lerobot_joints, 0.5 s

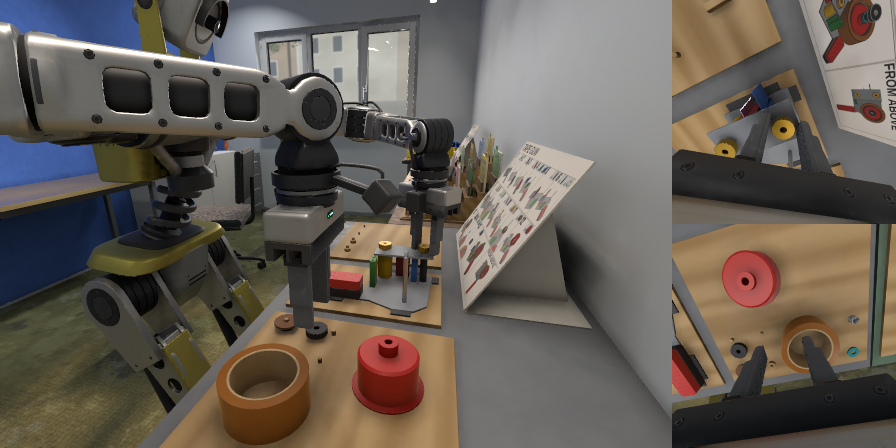R joints 95 61 -99 111 -89 85 -131, 410 -268 123, 0 0 -100, 1 -100 0, 44. L joints 83 16 -89 72 -96 87 -71, 517 62 80, 0 0 -100, 81 -59 0, 34. Torso joints 380. Base. Camera 542 -583 323, -29 91 -30, 95 30 -2
{"right_j1.pos": 95.1, "right_j2.pos": 61.3, "right_j3.pos": -99.0, "right_j4.pos": 111.4, "right_j5.pos": -89.4, "right_j6.pos": 85.0, "right_j7.pos": -130.7, "right_grip.pos": 40, "left_j1.pos": 82.7, "left_j2.pos": 16.4, "left_j3.pos": -89.4, "left_j4.pos": 72.0, "left_j5.pos": -96.2, "left_j6.pos": 86.6, "left_j7.pos": -70.6, "left_grip.pos": 30, "t1.pos": 380.3, "forward.pos": 0.0, "left.pos": 0.0, "turn_left.pos": 0.0}

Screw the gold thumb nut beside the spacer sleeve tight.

{"right_j1.pos": 95.1, "right_j2.pos": 61.3, "right_j3.pos": -99.0, "right_j4.pos": 111.4, "right_j5.pos": -89.4, "right_j6.pos": 85.0, "right_j7.pos": -130.7, "right_grip.pos": 40, "left_j1.pos": 81.4, "left_j2.pos": 16.5, "left_j3.pos": -87.3, "left_j4.pos": 71.9, "left_j5.pos": -97.7, "left_j6.pos": 87.8, "left_j7.pos": -5.8, "left_grip.pos": 30, "t1.pos": 380.3, "forward.pos": 0.0, "left.pos": 0.0, "turn_left.pos": 0.0}
